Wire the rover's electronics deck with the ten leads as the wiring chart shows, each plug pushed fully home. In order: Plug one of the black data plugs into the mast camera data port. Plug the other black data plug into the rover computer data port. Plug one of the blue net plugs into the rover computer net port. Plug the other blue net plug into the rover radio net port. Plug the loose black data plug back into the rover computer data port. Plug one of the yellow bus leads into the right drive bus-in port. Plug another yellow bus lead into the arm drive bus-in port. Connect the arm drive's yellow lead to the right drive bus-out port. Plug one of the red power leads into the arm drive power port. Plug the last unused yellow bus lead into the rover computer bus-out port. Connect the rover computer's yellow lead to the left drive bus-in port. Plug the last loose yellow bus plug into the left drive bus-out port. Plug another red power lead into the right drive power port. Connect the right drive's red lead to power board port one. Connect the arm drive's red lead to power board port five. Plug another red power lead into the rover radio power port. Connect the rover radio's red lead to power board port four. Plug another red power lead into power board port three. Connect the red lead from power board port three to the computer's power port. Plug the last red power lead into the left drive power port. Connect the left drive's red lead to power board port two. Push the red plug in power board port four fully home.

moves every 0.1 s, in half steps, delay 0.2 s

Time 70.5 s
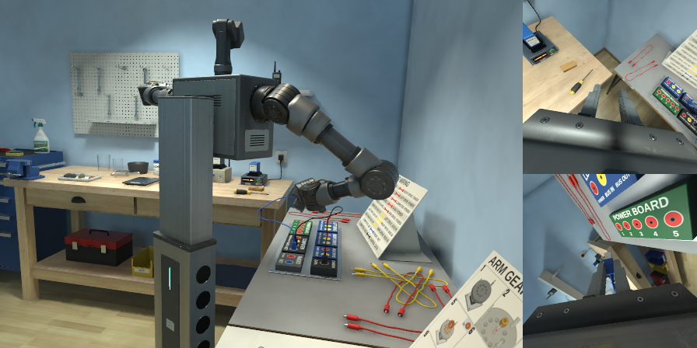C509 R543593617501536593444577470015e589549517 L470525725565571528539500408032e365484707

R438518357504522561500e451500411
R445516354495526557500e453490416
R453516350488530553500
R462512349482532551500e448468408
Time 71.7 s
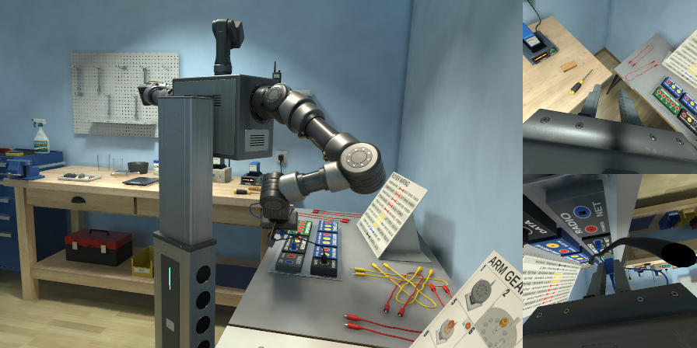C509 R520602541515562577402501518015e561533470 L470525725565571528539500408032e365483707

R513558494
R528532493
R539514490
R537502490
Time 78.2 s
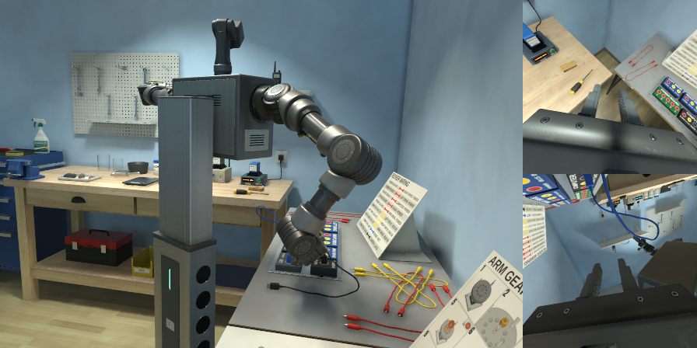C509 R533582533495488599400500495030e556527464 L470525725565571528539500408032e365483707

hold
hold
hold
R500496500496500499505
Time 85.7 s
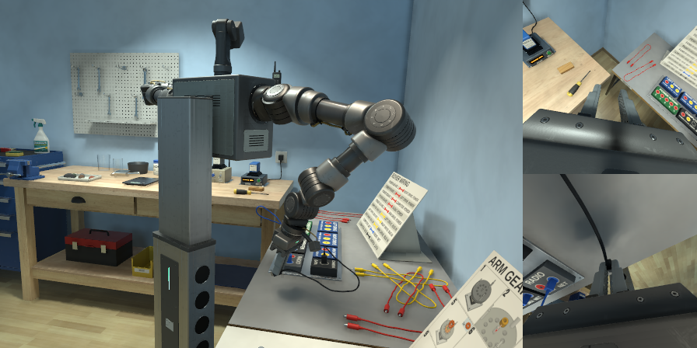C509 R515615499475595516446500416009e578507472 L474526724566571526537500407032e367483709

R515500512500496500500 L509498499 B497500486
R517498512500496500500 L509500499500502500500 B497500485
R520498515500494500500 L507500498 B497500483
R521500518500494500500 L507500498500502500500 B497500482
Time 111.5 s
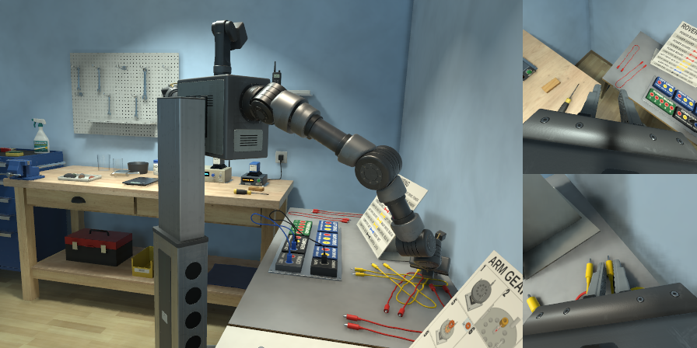C509 R646628537544557569584500446011e580536494 L494526726569571516522500403032e388484728

hold
R499498502
R499486502
R502462501
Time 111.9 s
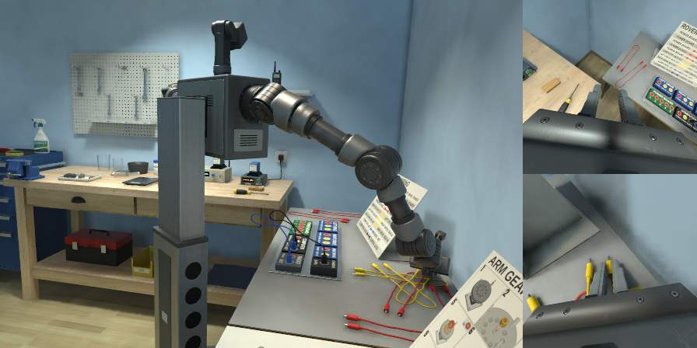C509 R646628537544557569584500446010e580535494 L494526726569571516522500403032e388484728

R501428503
R502408501497500501500
R497410497494500504500
R495416490490500509500
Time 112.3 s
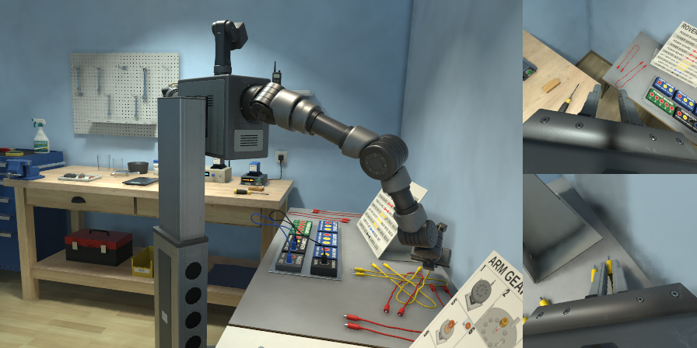C509 R647619538544557569584500446010e582528490 L495526726569571516523500403032e388484728

R491408484484500516500
R488392479478500520500
R483374475472500524500
R480364472470500525500
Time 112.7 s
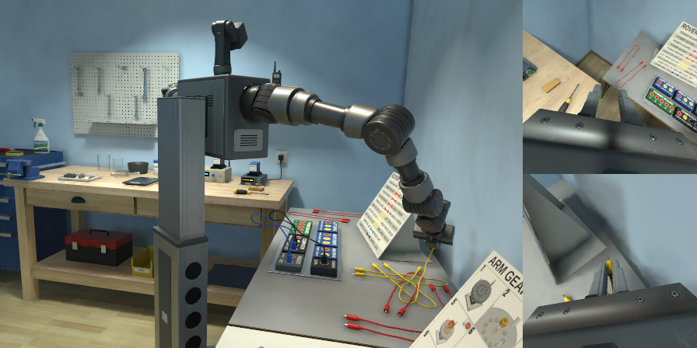C509 R646602536541565564584501445010e580509479 L495526726569571516523500403032e388484728

R479358476469500527500
R477356481467500527500
R467358491467502529500
R448372503467502529500
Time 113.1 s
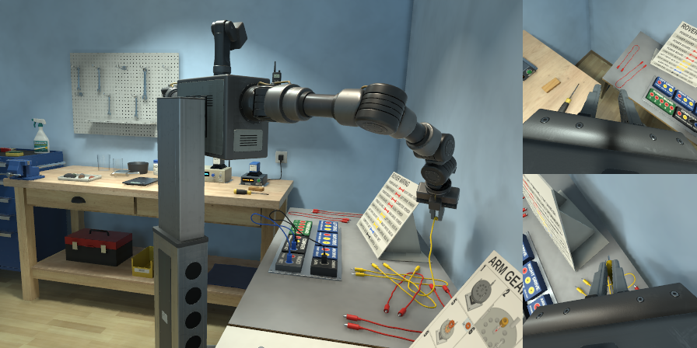C509 R642576531529582550583504444010e570498468 L494525726569571516523500403032e388484728

R420406536467502529500
R397448566465502528500e553470555
R389500586465504528500e564464571 Le496496499
R395536595465504526500e571456588
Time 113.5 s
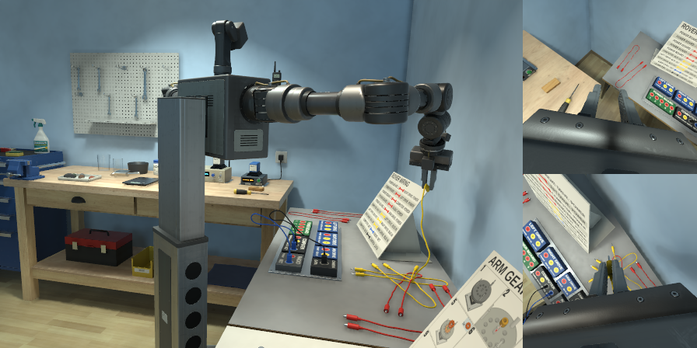C509 R630555533515594531581506442010e574493471 L495525726569571516523500403032e388484728

R399558596465504526500e576450609
R399564596467504527500e577442633
R398568592467504527500e573444655
R396570591468504525500e567472672
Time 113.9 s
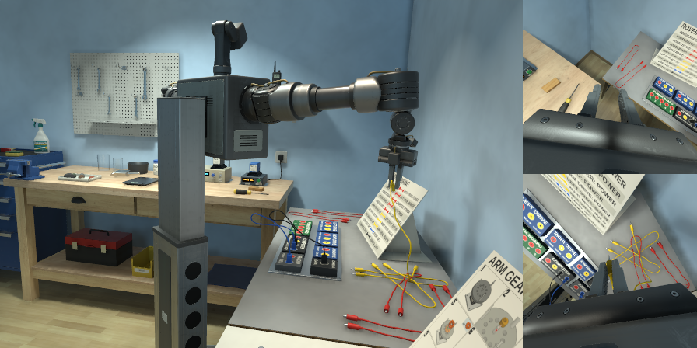C509 R610561551500600509579506439010e586486487 L494526726569571516523500403032e388484728

R397566589466504524500e557500681
R396564591468504525500e543524687
R396564593468504525500
R393566594468502525500
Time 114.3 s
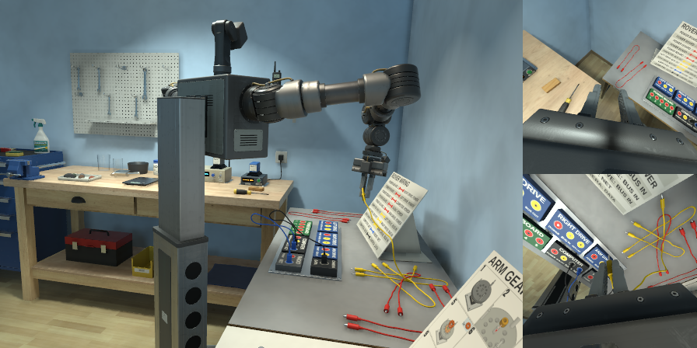C509 R591574567484598487577504436010e599480517 L494526726569571516523500403032e388484728

R396566593469502523500
R403570583470502519500
R420582565475502517500
R437596546483502513500
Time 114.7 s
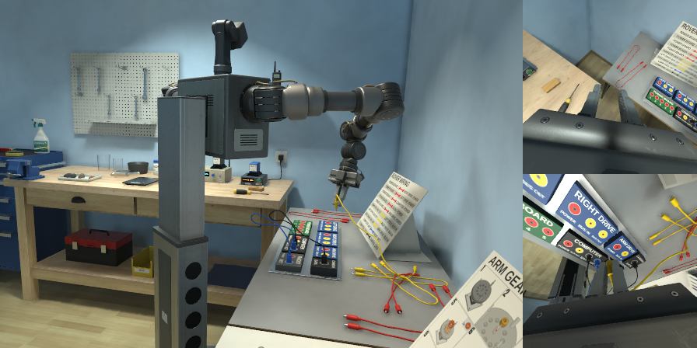C509 R571587585469589467575502434010e602489553 L495526726569571516523500403032e388483728

R465602526491502507500e469582572
R487596512495502502500
R506572502
R518544498
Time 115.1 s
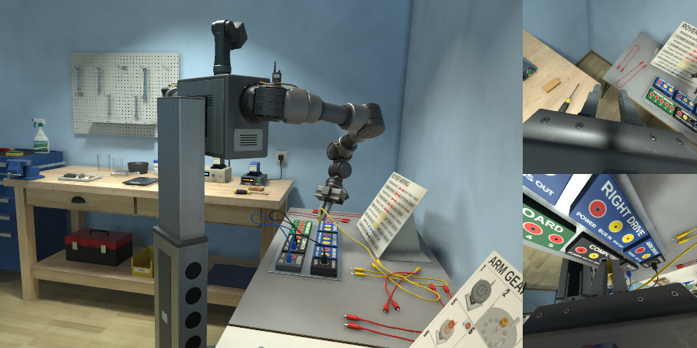C509 R561605593462582457574500433010e595506575 L494526726569571516523500403032e388484728

R534520493
R542506494
R535500495
R520498496
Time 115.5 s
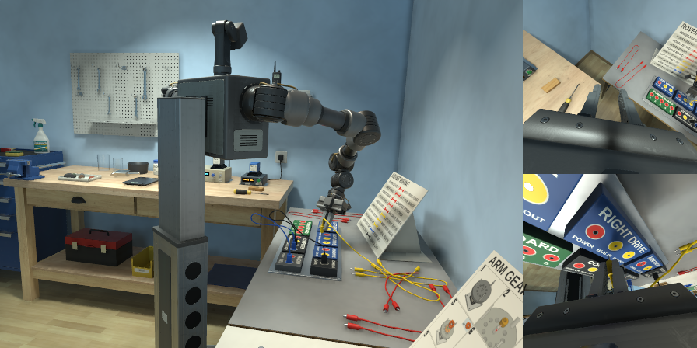C509 R565613593462582457574500433010e593513578 L494526726569571516522500403032e388484728

hold
R503498499
hold
hold
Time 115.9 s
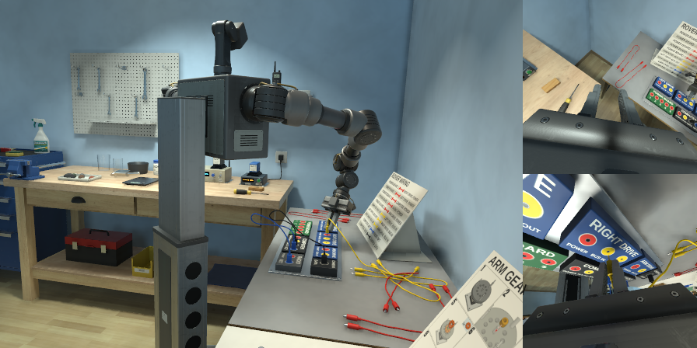C509 R568613592462582457574499433010e593512578 L495526726569571516523500403032e388484728

hold
hold
hold
hold
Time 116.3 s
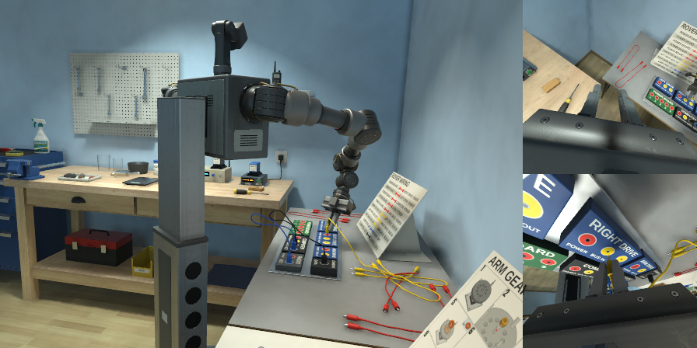C509 R568613592462582457574499433010e593512578 L494526726569571516523500403032e388484728

R500502500
R499506497502500501500
R499510497
R499512497
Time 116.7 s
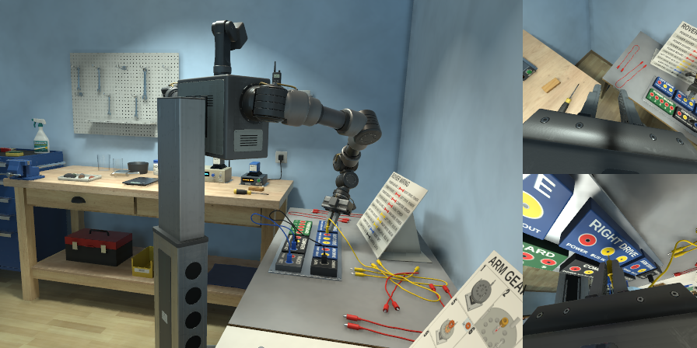C509 R568613592462582457574499433010e593512578 L494526726569571516523500403032e388484728

R500512500
R500514500
R500514500
R501514498
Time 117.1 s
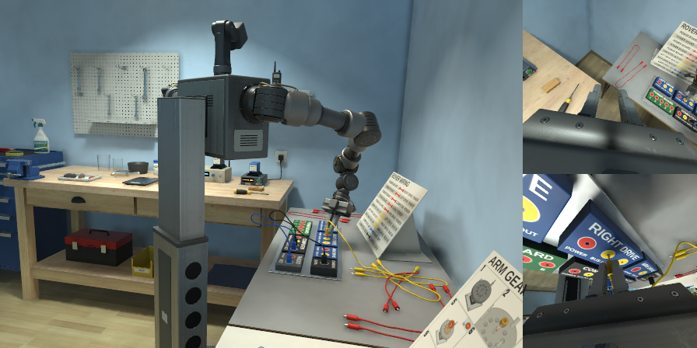C509 R568615592462582458574500433010e593514578 L494526726569571516523500403032e388484728

R501516498
R501518498
R501518496
R501520496
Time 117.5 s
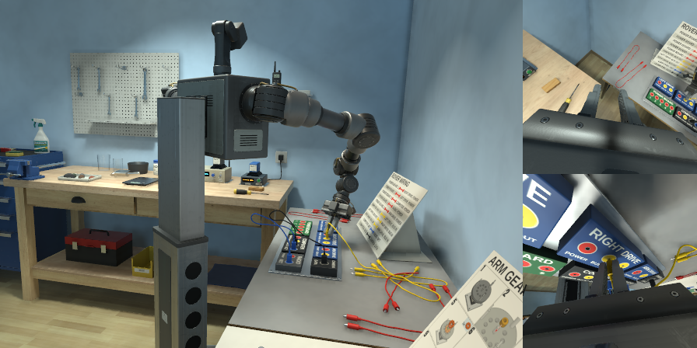C509 R568617592461582458574500433010e592515578 L494526726569571516523500403032e388484728

R501520496
R501520496
R501502498
hold
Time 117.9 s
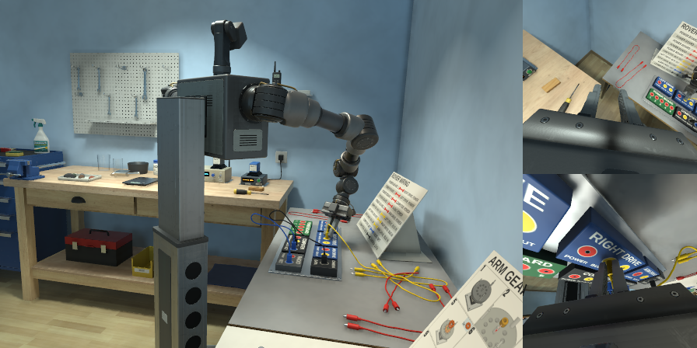C509 R568618592461582457574500433010e591516579 L494526726569571516523500403032e388484728

hold
hold
hold
hold
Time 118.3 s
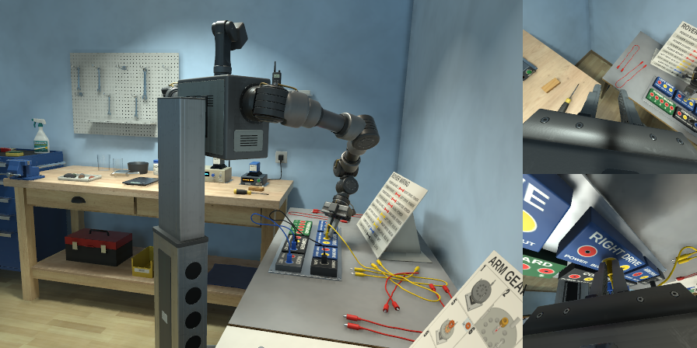C509 R568618592461582458574501433010e592516579 L495526726569571516522500403032e388484728

R501502496500500500519
hold
hold
hold
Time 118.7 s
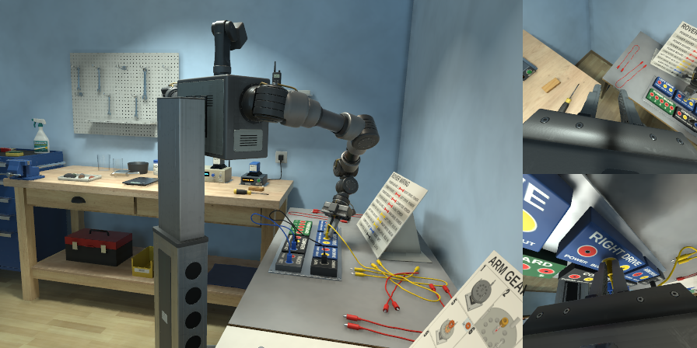C509 R569618592461582458574500433017e592516579 L494526726569571516522500403032e388484728

R502494501
R506484506
R517466519
R525442532
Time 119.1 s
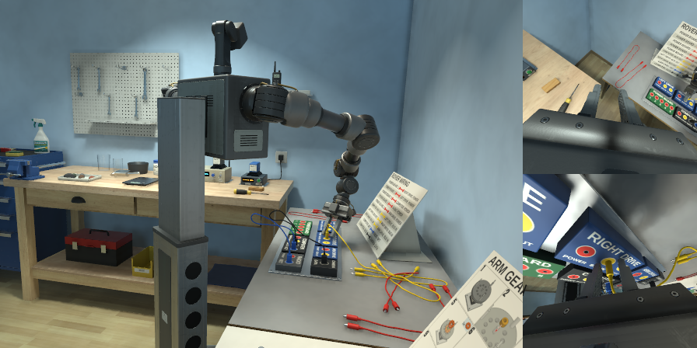C509 R569618592461582458574500433029e592516578 L494526726569571516522500403032e388484728

R531428538
R530430536
R523438525
R512446513500502500500
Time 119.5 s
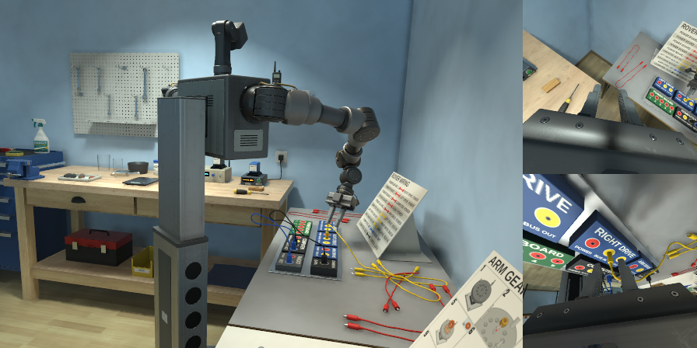C509 R574607597462582458574500433029e592509581 L495526726569571516523500403032e388484728

R506436494503510499500e519436471
R504416472504520499500e535420430
R507404439504534499500
R513416403506548502500
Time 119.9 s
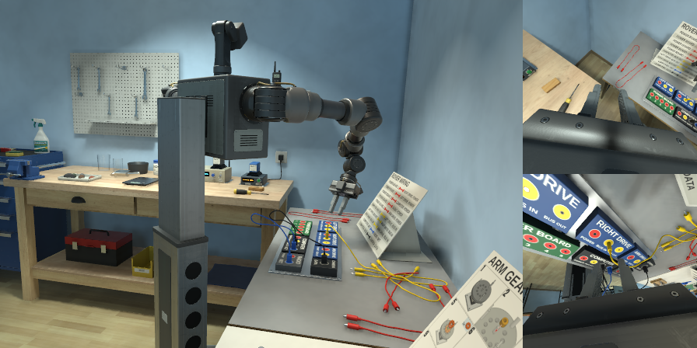C509 R576596599461583460572500430029e593501581 L494526726569571516522500403032e388484728

R517440372505556504500
R514460357504558508500
R510478351503556510500
R510490349500556513500
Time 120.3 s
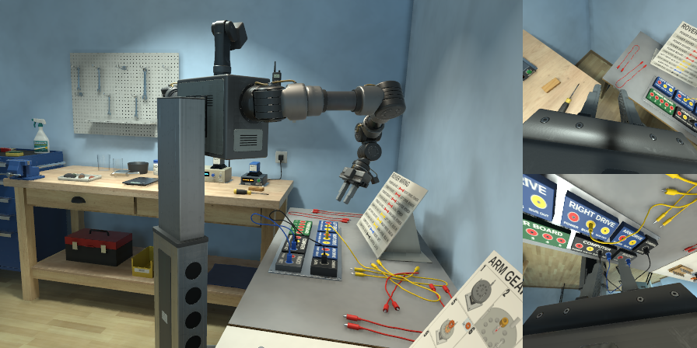C509 R578581581450584477547504412029e602489551 L494526726569571516522500403032e388484728

R514502350497554516500
R516516347495554520500e452520352
R514538357495552521500
R511560372494550523500
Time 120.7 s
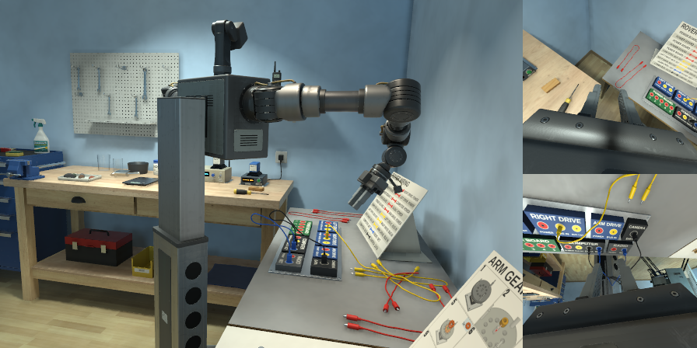C509 R581579552439579498512506401029e599490512 L494526726569571516522500403032e388484728

R508582403495542521500
R507600439494530517500
R505606472497516509500
R505602493497508503500e511578540
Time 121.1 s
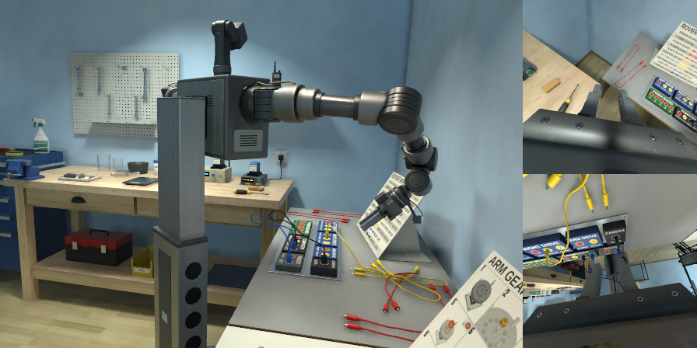C509 R583592530430569516480503402029e592498496 L494525725569571516522500403032e388484728

R502582501e505570529
R499554502e498544516
R498526499501500498500
hold
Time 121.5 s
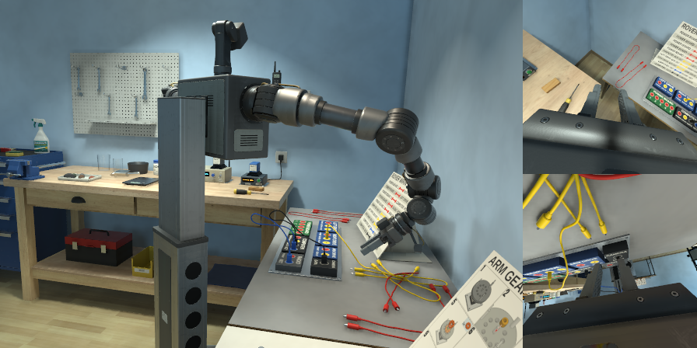C509 R584610528428567519475500403029e594513504 L495526726569571516522500403032e388484728

R500500500500500500500
hold
hold
R497512501
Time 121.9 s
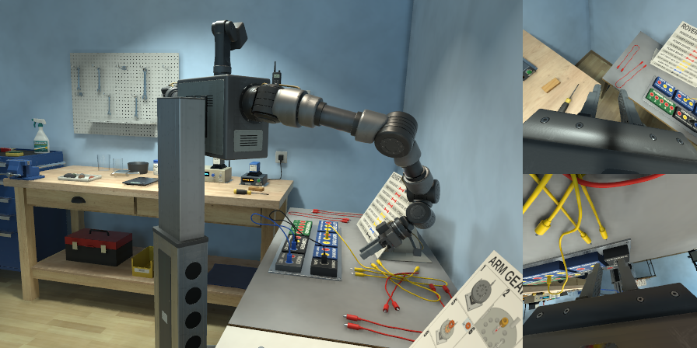C509 R584611528428567519475501403029e594514504 L494526726569571516522500403032e388484728

R496528501
R495546502499498502500
R497558503
R497562501
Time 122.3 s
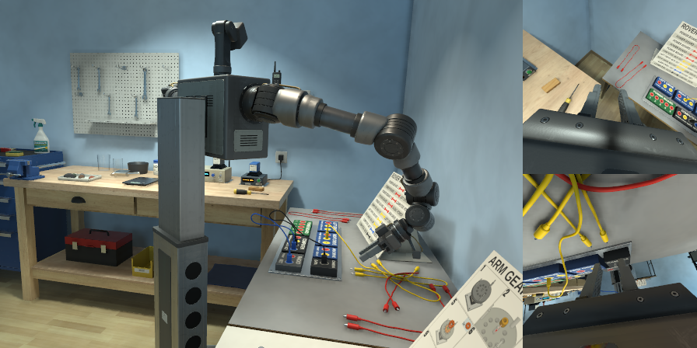C509 R583615528428567519475500403029e594515505 L494525726569571516522500403032e388484728

R498558499
R498544499
R498530499
R500514500
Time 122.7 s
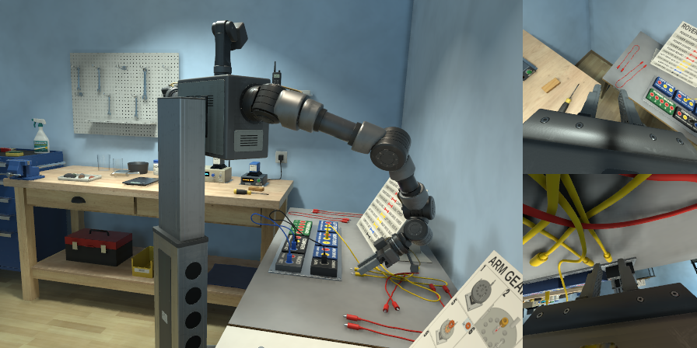C509 R583626528427566518476500403029e594524512 L495526726569571516522500403032e388484728

hold
hold
hold
R500504500498500499471
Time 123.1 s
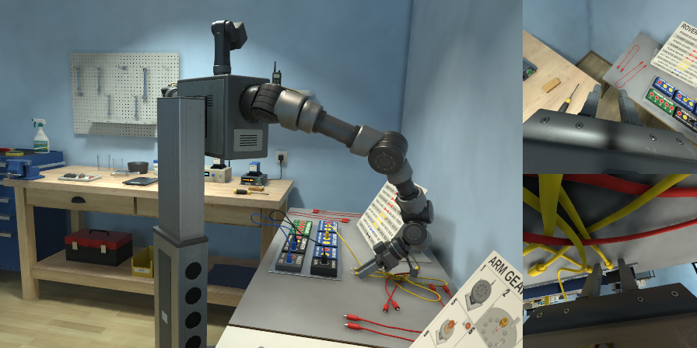C509 R583628528427566518476500403029e593527515 L494526726569571516522500403032e388484728

hold
hold
R499504497
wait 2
R498502493
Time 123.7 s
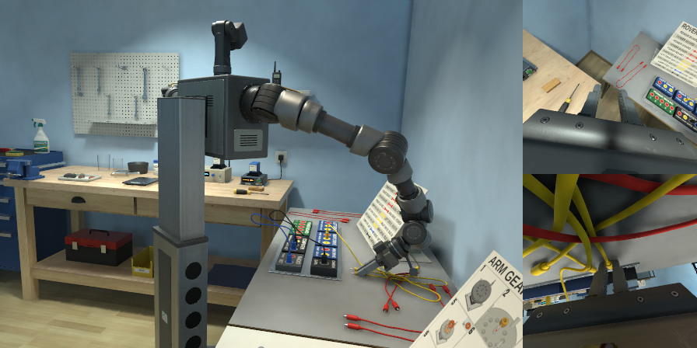C509 R583628529428567518476500403011e593527515 L494526726569571516523500403032e387484728

R498490495
R498472495
R498440499
R497414501
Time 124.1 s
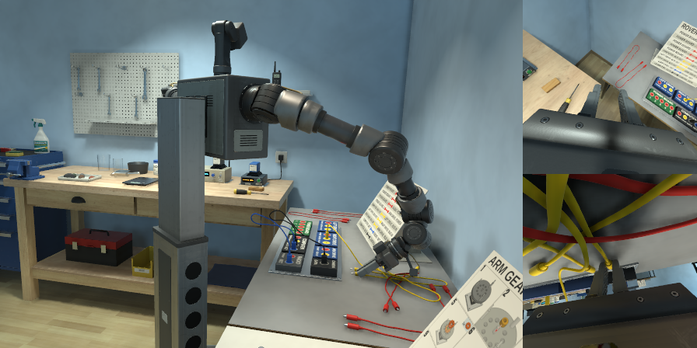C509 R583627528428567518476499403010e594525513 L495526726569571516522500403032e388484728

R495408502500502500500
R494410500496504501500
R495398502490506503500
R498376506484510503500
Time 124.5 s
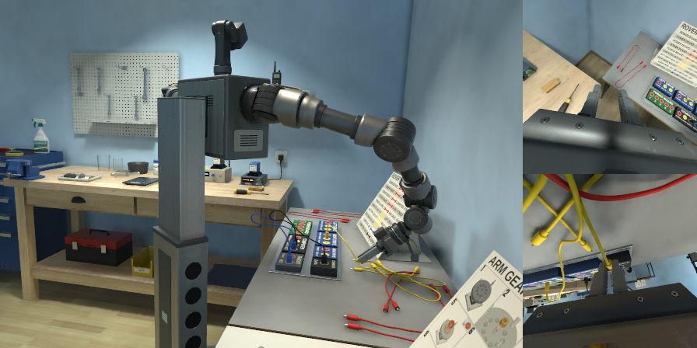C509 R582614528428568518475499403010e594516505 L495526726569571516522500403032e388484728

R492360510469518504500e483416452
R483356513452530504500e481414457
R466366524433544504500e484422467
R457382534418556503500e488436485
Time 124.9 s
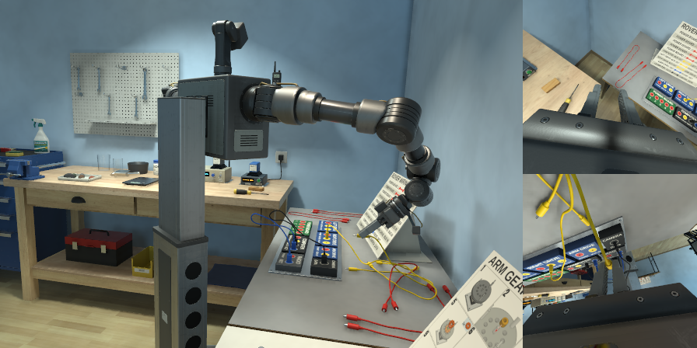C509 R582592529429569515468489406010e591502494 L495526726569571516522500403032e388484728

R450416540411562501500e501450509
R449446542408564497500
R447472543410566492500
R444488544411566488500
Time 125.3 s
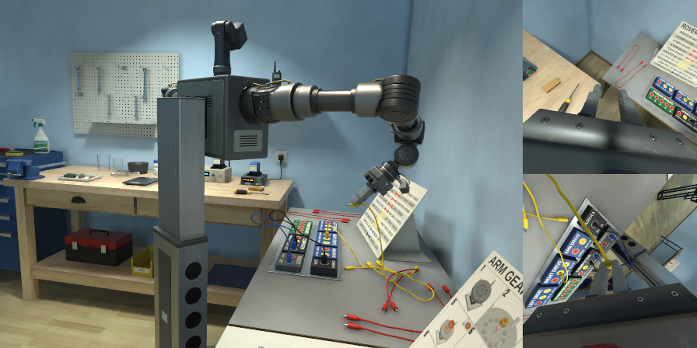C509 R574570535432574504441449437010e588489489 L494526726569571516523500403032e388484728

R442502543412568484500
R443516542416566481500
R447528543416568475500e539504590
R451542542417568471500e538514604
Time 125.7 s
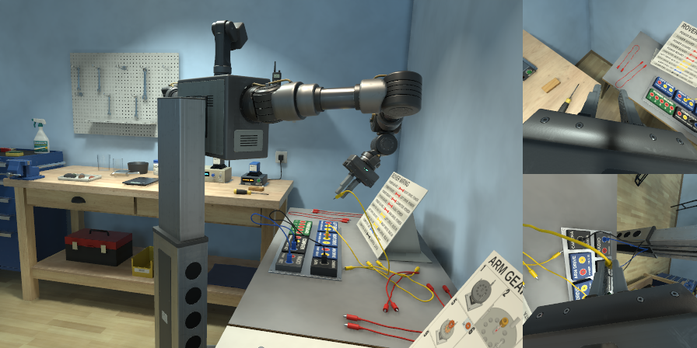C509 R564567543437576487423436503010e593487498 L495526726569571516523500403032e388484728

R458560541420568468500e536530610
R463584534426562468500e528556614
R475614523443548474500e518580600
R486638510465530484500e506594574
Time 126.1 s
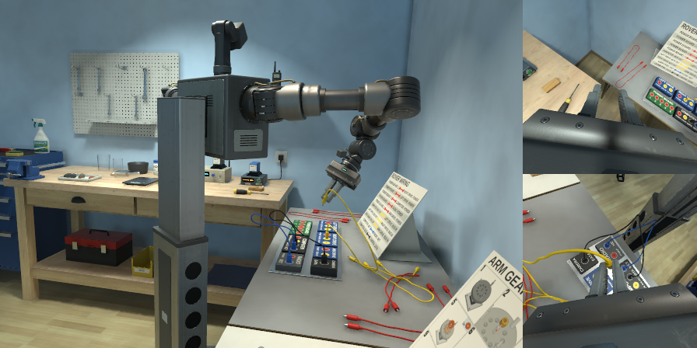C509 R554576551442576470432476569010e601492523 L494526726569571516523500403032e388484728

R496644501484516490500
R501630496494506494500
R508594496
R515560495
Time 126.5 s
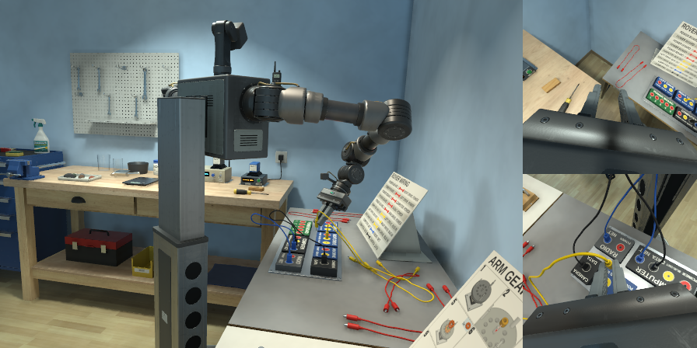C509 R551598553443574463445499583010e602506534 L494526726569571516523500403032e388484728

R529528495
R539512492
R537502492
R526498492
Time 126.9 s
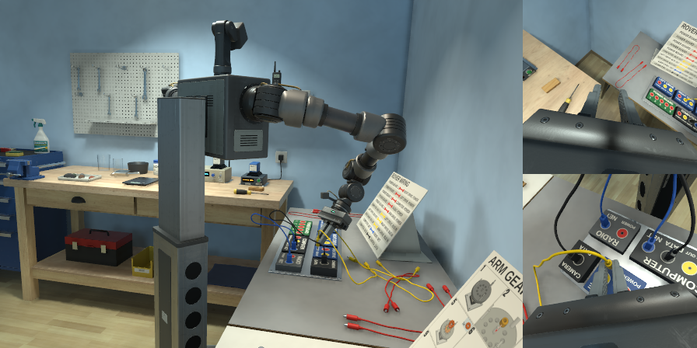C509 R554612552444575463445500584010e601515537 L494526726569571516522500403032e388484728

hold
hold
hold
hold
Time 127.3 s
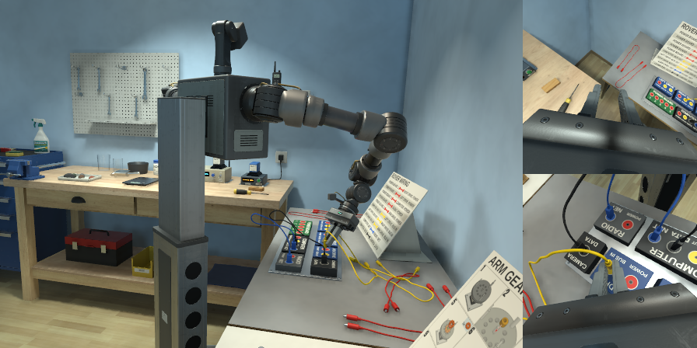C509 R559612551445575463445500584010e601514536 L495526726569571516522500403032e388484728

hold
hold
R501502496
R503502492500502500500
R503504492
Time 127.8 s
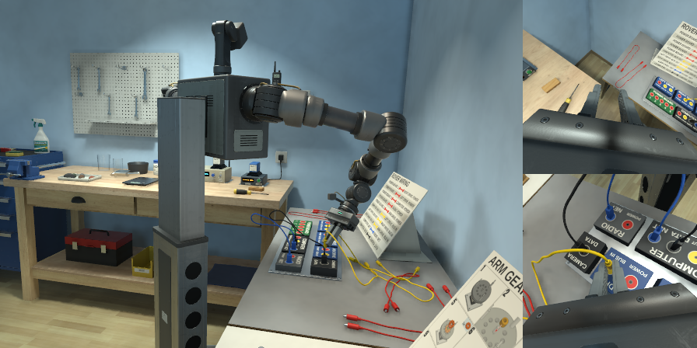C509 R559612551445575463445500584010e601514536 L494526726569571516522500403032e388484728

R501504496
R501508498
R500510500
R500512500
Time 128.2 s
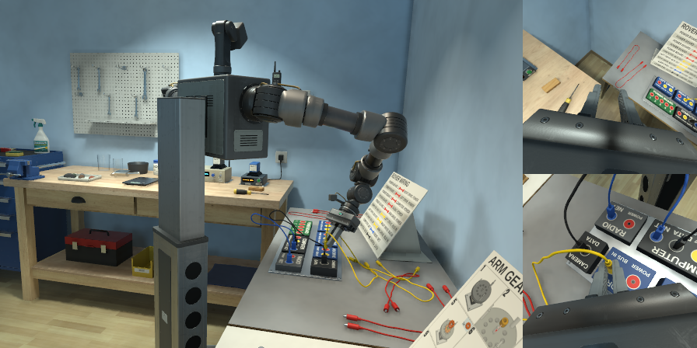C509 R560613550444575464446500584010e601514535 L494526726569571516522500403032e388484728

R500514500
R499514497
R501514498
R501516496
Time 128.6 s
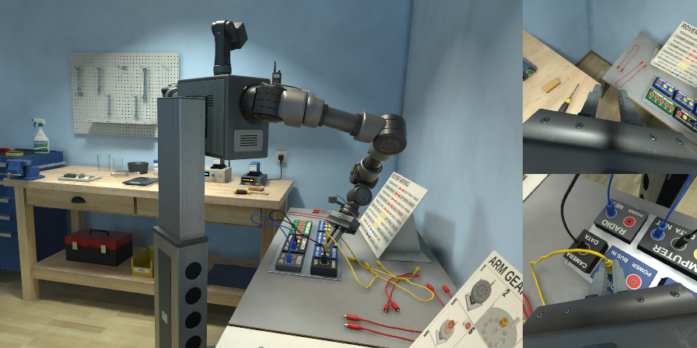C509 R560615550444575464446500584010e600516536 L494526726569571516523500403032e388484728

R501516496
R503516497
R503518497
R501522496
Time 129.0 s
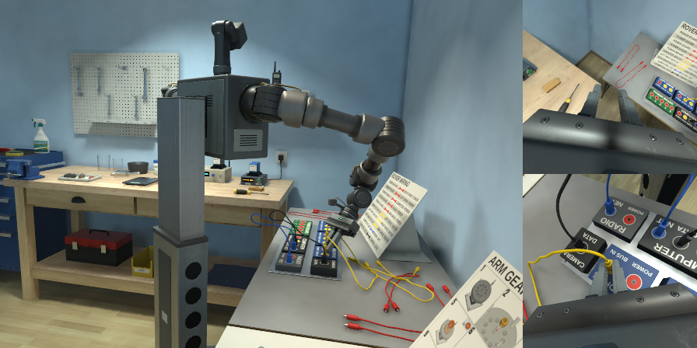C509 R559617550444574464446500584010e600517537 L494526726569571516523500403032e388484728

R501522496
R503502499500500500500
R503502499501500498500
hold
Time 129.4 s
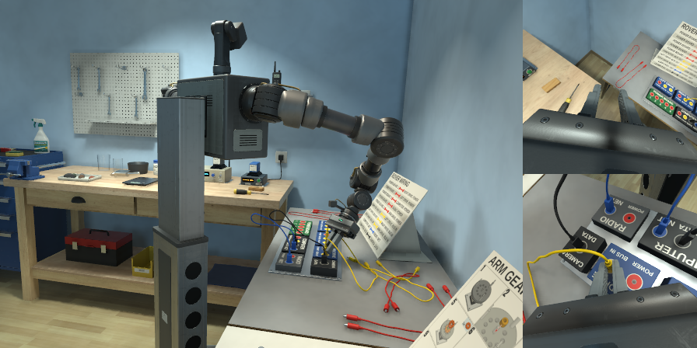C509 R559618550443574464446500584010e600518538 L494526726569571516523500403032e388484728

hold
hold
hold
hold
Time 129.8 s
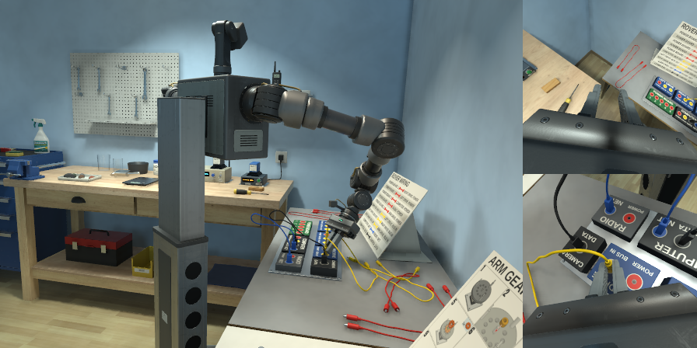C509 R559618550443574464446500584010e600518537 L494526726569571516522500403032e388484728

hold
hold
hold
hold
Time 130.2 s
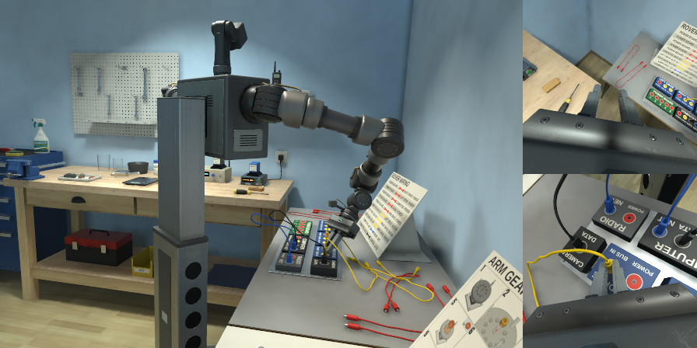C509 R559618550443574464446500584010e600518537 L494526726569571516522500403032e388484728

hold
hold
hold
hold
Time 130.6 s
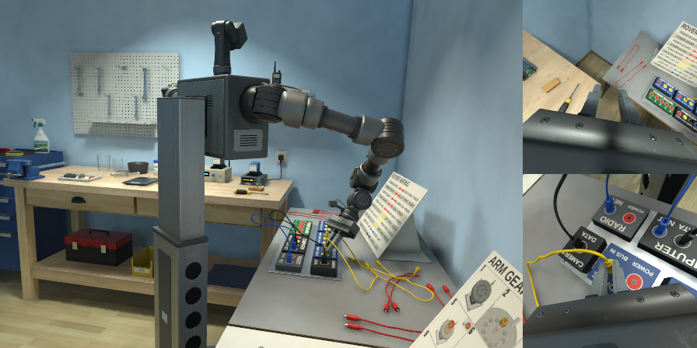C509 R559618550443574464446500584010e600518537 L494526726569571516522500403032e388484728

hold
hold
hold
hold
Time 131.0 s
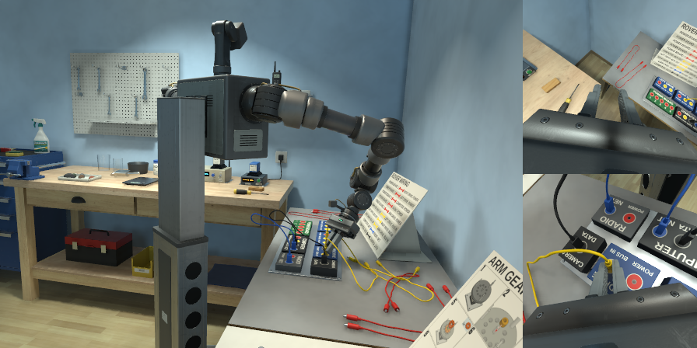C509 R559618550443574464446500584010e600518537 L494526726569571516523500403032e388484728

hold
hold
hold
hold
